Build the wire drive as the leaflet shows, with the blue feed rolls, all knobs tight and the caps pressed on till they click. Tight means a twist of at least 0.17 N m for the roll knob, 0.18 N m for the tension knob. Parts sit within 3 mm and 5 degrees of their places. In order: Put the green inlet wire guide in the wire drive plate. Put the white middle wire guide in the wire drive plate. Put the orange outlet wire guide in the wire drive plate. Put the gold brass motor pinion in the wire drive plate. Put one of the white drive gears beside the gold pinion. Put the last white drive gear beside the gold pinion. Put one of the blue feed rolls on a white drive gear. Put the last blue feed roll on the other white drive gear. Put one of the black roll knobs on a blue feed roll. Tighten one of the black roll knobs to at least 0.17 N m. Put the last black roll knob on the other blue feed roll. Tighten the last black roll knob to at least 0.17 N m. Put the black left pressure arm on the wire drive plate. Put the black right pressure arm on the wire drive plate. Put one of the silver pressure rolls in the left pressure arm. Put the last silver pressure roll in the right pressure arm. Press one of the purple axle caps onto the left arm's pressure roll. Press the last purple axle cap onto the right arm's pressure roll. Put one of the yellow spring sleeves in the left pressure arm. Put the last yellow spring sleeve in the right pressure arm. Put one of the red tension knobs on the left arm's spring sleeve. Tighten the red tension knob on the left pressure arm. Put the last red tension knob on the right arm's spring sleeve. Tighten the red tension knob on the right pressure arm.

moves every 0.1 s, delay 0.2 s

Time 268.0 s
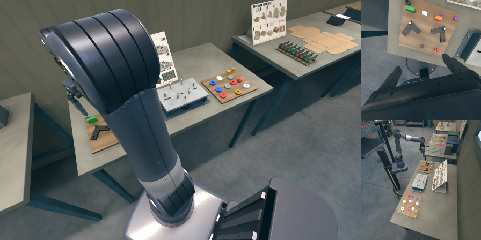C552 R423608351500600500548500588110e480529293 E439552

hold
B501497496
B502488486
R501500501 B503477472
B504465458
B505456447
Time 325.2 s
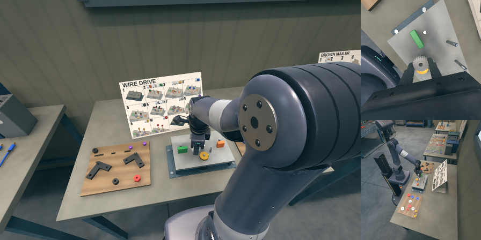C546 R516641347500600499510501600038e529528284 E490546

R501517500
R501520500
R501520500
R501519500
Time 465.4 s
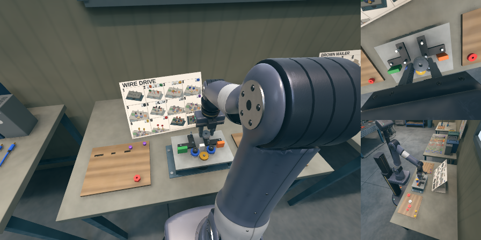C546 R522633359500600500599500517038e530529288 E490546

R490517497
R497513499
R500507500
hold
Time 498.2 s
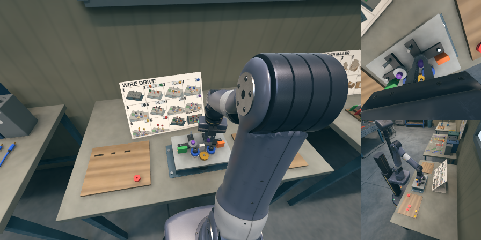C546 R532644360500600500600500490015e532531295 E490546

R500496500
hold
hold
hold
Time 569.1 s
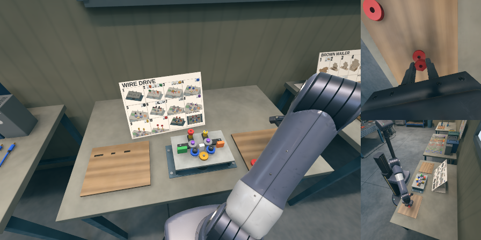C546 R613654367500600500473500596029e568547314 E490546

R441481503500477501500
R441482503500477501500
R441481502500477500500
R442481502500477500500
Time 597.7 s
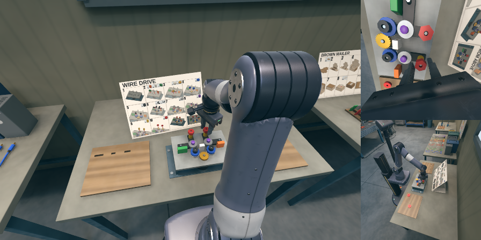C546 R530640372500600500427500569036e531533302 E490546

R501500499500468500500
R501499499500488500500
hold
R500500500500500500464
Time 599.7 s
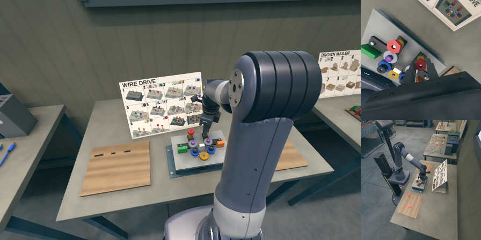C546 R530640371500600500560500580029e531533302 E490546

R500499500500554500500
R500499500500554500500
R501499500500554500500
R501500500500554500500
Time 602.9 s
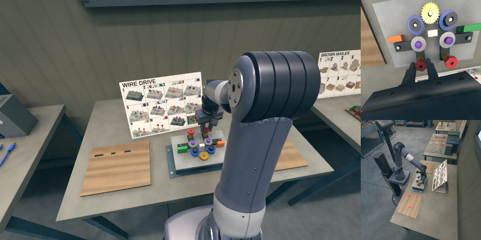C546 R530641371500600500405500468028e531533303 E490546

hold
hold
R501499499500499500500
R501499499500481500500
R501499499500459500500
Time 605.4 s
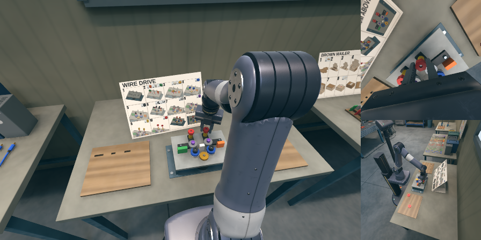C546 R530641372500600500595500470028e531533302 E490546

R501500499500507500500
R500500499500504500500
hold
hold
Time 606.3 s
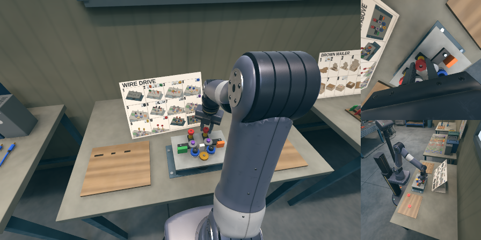C546 R530641372500600500590500457027e531533302 E490546

hold
hold
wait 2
R501500500500501500514
R501500500500501500508
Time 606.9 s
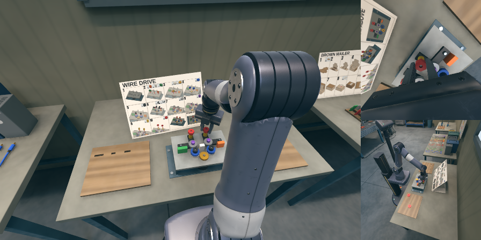C546 R530641372500600500589500454027e531533303 E490546

hold
R500499499
R500498499
R500493499
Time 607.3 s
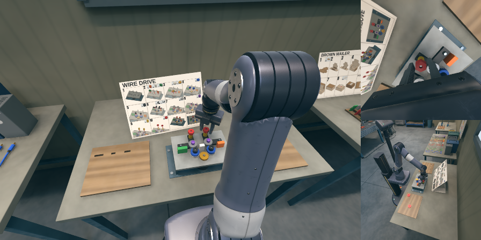C546 R530641372500600500589500454035e531533303 E490546

R500485499500500500540
R501473499500500500540
R501462499500500500540
R502455494500500500540
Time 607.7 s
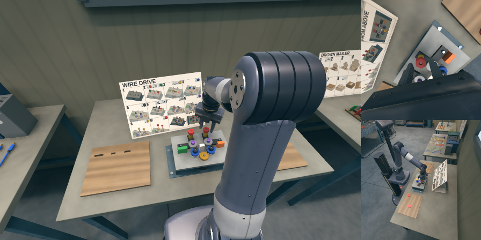C546 R530634372500600500589500454050e531532299 E490546

R503455489500500500540
R504460486500500500532
R503469486
R502480489
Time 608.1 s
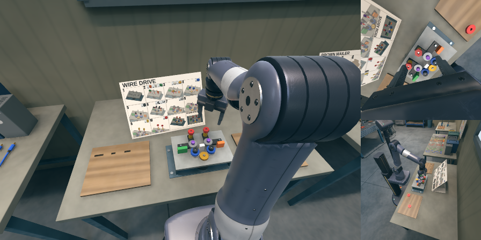C546 R531615368500600500589500454086e532529288 E490546

R501488493
hold
R500499499
hold
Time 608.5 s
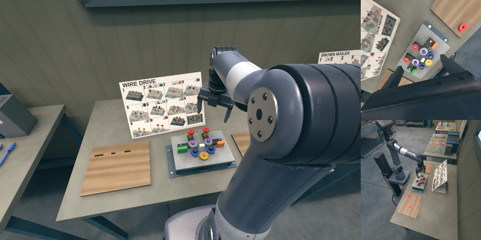C546 R531609365500600500589500454100e532528283 E490546

hold
hold
hold
hold
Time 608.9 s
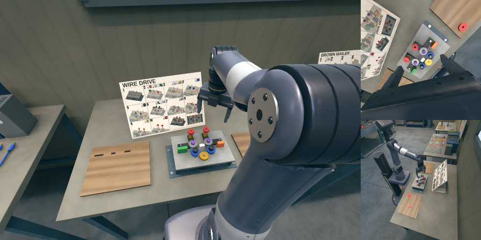C546 R531609365500600500589500454100e532528283 E490546

hold
hold
hold
hold
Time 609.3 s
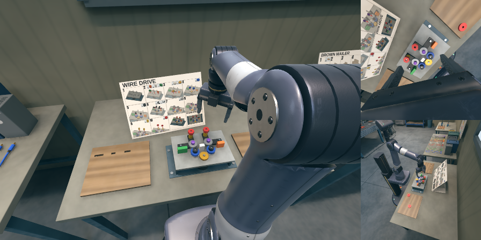C546 R531609365500600500589500454100e532528283 E490546

done
